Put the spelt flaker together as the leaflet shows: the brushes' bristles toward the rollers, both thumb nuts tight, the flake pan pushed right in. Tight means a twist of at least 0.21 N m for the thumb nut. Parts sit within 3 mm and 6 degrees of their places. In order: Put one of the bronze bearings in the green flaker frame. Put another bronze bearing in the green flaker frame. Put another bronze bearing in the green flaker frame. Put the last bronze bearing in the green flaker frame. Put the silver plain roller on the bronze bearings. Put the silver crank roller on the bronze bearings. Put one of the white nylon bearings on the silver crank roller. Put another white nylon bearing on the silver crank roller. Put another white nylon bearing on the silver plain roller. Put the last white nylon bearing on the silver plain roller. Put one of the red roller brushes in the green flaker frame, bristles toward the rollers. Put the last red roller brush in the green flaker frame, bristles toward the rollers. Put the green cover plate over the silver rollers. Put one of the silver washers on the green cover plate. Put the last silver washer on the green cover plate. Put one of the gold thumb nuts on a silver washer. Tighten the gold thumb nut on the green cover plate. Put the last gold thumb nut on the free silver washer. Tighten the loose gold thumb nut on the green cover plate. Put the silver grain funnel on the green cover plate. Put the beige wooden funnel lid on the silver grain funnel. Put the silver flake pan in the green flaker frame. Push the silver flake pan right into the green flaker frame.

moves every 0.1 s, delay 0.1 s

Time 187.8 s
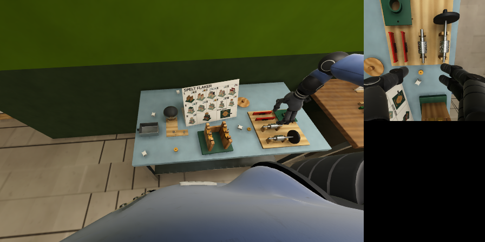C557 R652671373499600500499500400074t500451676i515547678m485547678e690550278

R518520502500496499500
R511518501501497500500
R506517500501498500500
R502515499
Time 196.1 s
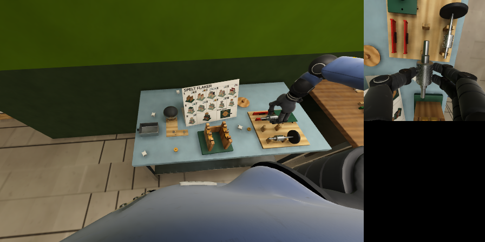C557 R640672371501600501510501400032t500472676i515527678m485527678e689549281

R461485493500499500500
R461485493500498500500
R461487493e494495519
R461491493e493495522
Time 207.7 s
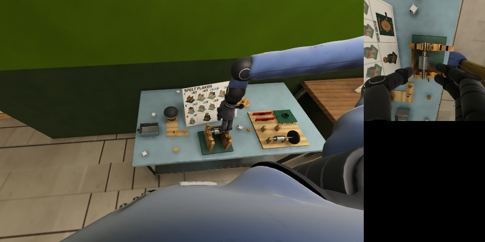C557 R557666357501600501512501401050t500463676i515535678m485536678e657547344

Re503495497
hold
hold
B499500500
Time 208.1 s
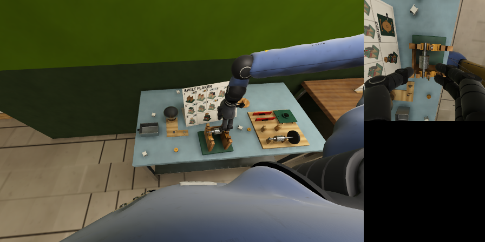C557 R557665357501600500512500401050t500463676i515535678m485536678e657545344

B492500500
B480500500
B466500500
B455500500
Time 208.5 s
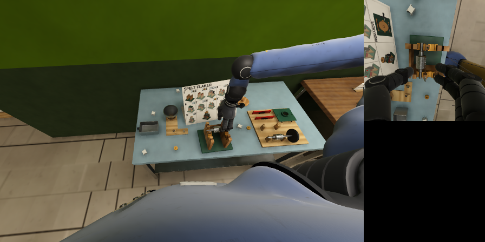C557 R558665356501600500512500401050t500463676i515535678m485536678e657544343

B446500500
B441500500
B440500500
B444500500
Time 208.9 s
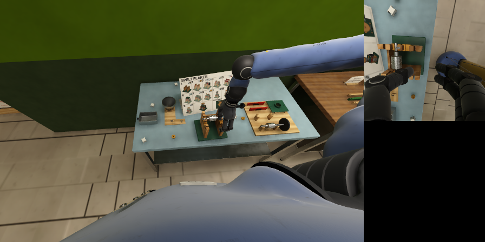C557 R557665357501600501512501401050t500463676i515535678m485536678e656545347

B451500500
B461500500
B475500500
B488500500
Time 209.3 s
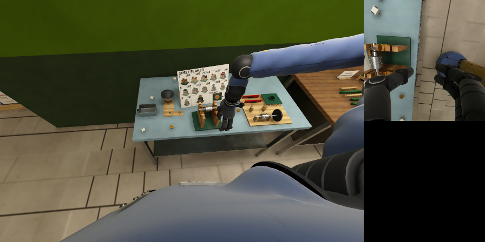C557 R557665359501600501512500401050t500463676i515535678m485536678e656545347

hold
hold
hold
hold
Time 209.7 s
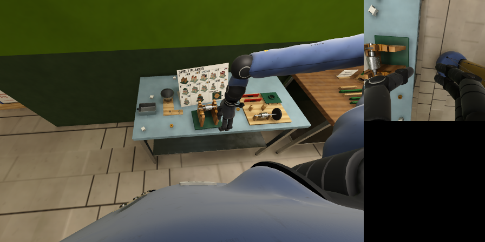C557 R557665358501600500512500401050t500463676i515535678m485536678e656545344

hold
R504498498502500500500
R508500501503500500500t500499500i500501500
R514501503504500500500
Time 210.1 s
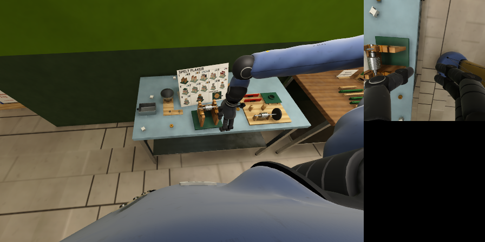C557 R559665358501600502512502401050t500463676i515535678m485536678e657545343

R519502503505500501500m500501500
R526502504507500501500
R531501504509501501500t500499500i500501500
R536502505510501501500
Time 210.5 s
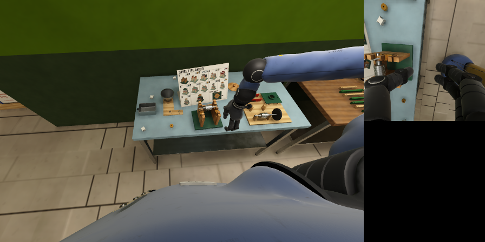C557 R568666360500599510512510401051t500463676i515536678m485536678e666547332

R540503507511500501500t500499500i500501500m500501500
R543504507512500501500t500499500
R544504507513501502500t500499500i500501500m500502500
R545503508514501502500
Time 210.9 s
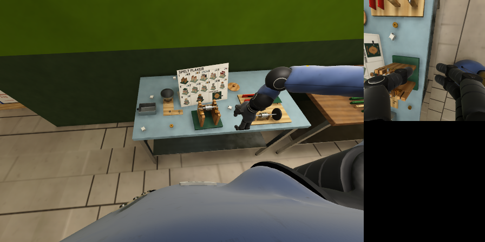C557 R586668364498597526511526404053t500461676i515537678m485537678e680549307

R544503508513500502500t500499500i500502500
R543504508513500502500t500499500e519501420
R543504508514500502500t500498500m500501500e514501421
R544504508514501502500t500499500e510500426
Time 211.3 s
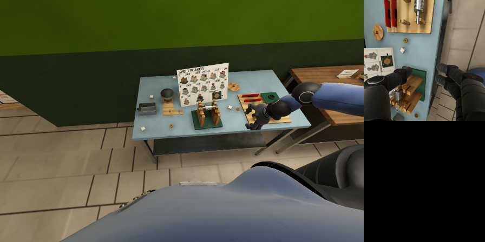C557 R605670368496590543510543410055t500461676i515538678m485538678e690549276

R545503508513501502500t500499500i500501500m500501500e507499434
R545505508513500502500e502498444
R545508507513500502500e500500452
R543511508511500501500e500501467
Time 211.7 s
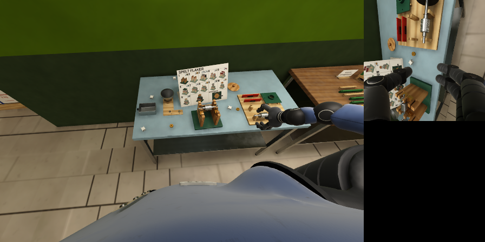C557 R625674372495581558508558419057t500460676i515539678m485539678e693551250

R541517508509500501500
R538518509509501501500e500495499
R535517508508501501500e501487514
R531516507506501500500e501485523
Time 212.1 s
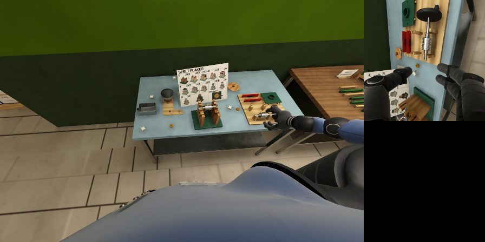C557 R642681376495574568506568427057t500459676i515539678m485539678e692549243

R527515507506500500500
R522513508505500500500
R518512507504501500500
R512510508503501500500
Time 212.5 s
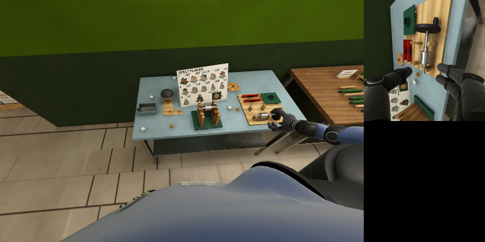C557 R654688380494569573506573432057t500459676i515539678m485539678e693547250

R509510507502500500500
R504508509
R500507508
R498505507
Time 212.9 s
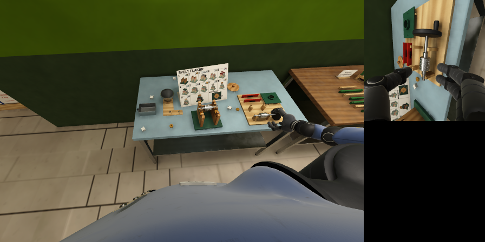C557 R658693384494567574506574433057t500459676i515539678m485539678e692548256

R498503504
R499501501
hold
hold
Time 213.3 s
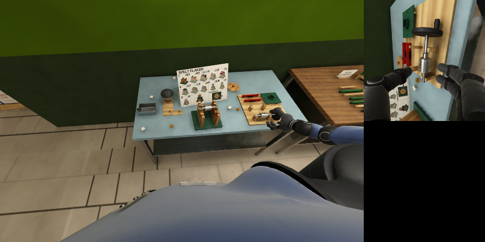C557 R657694385495567574505574433057t500459676i515539678m485539678e692549261

R499500501
R499502503
R499505506e498501519
R499506507e498501522
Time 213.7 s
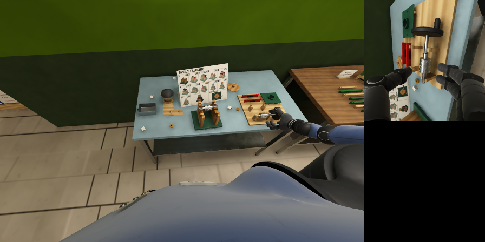C557 R657696387495567574506574433057t500459676i515539678m485539678e692549263

R498508509e497503524
R498510509500501500500e496506524
R498508510e496506524
R498508510
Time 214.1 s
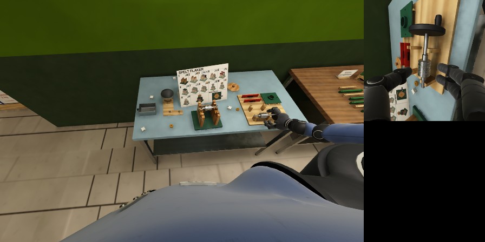C557 R657700391495567574505574433057t500459676i515539678m485539678e691551271

R499509510500500500500
R498509510
R498508509
R498506508
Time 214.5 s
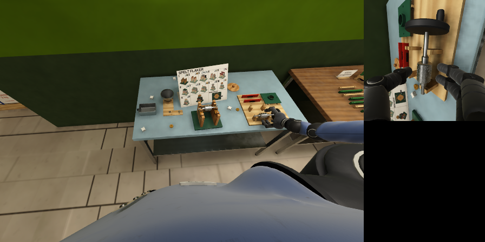C557 R657705396494567574505574433057t500459676i515539678m485539678e689553279

R499504506
R498502504e498507508
R499500501
hold
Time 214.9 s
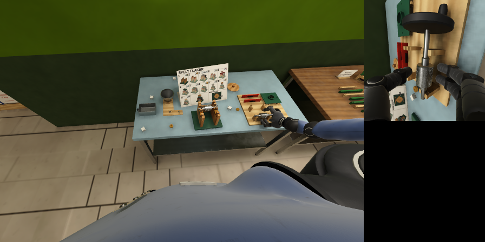C557 R656707399495567574505574433057t500459676i515539678m485539678e688554283

hold
hold
Rt500504500i500496500m500496500
Rt500505500
Ri500496500m500495500
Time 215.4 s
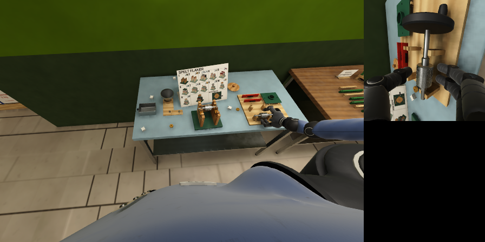C557 R657707399495567574505574433056t500460676i515539678m485539678e688555283

Rt500505500i500496500m500496500
Rt500505500i500496500m500496500
Rt500505500i500496500m500496500
Rt500505500i500496500m500496500
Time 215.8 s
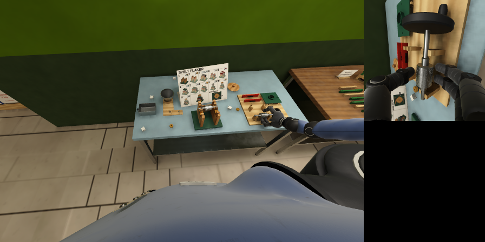C557 R657707399495567574505574433045t500466676i515534678m485533678e688555283

Rt500505500i500496500m500496500
Rt500505500i500496500m500496500
Rt500499500i500496500m500496500
Rt500501500i500500501m500499500
Rt500513496i500492498m500491498
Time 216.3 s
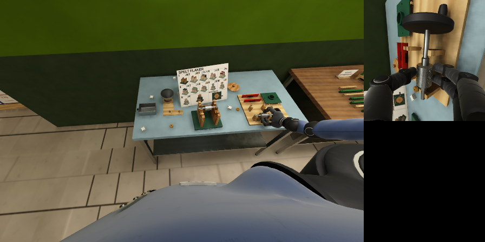C557 R657707399495567574505574433036t500470677i515529678m485529678e688555283

Rt500526490i500483494m500483494
Rt500533485i500475491m500475491
Rt500531486
Rt500531486i500475491m500474491
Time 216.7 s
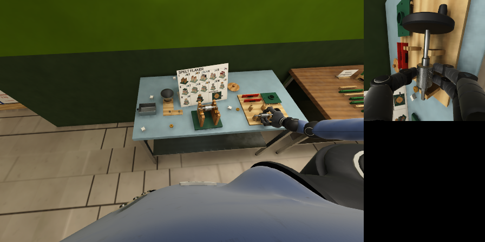C557 R657707399495567574505574433032t500474676i515528678m485528678e688555283

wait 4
R500498498
hold
hold
hold
R499497499
R499495499
R499494499
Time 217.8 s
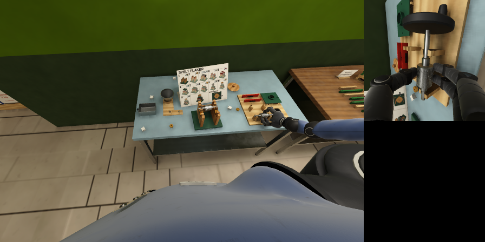C557 R657707399495567574505574433032t500474676i515528678m485528678e688555283

R499493499
R499492499
R499491498
R499491498
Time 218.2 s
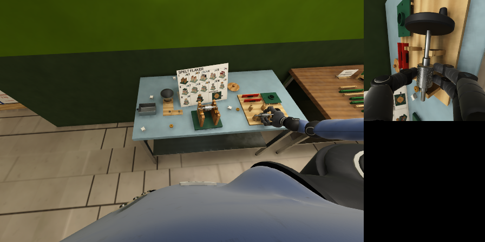C557 R656705398494567574504574433032t500475676i515529678m485528678e689554281

R499493499t500529487i500473490
R499494500
hold
hold
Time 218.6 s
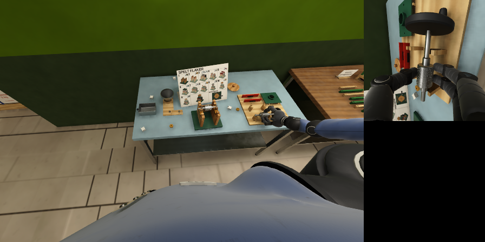C557 R656704399494567574504574433032t500475676i515529678m485528678e689553280

hold
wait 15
R499495498
R500493498
R500491498
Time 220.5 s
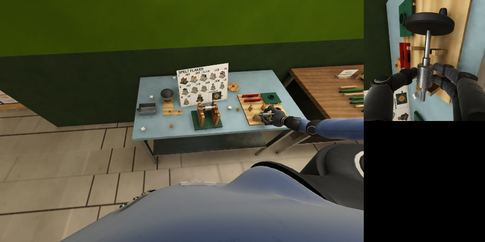C557 R656703398494567574504574433032t500475676i515529678m485528678e689553279

R499489498
R499487498
R499486498
R499485498501500498500
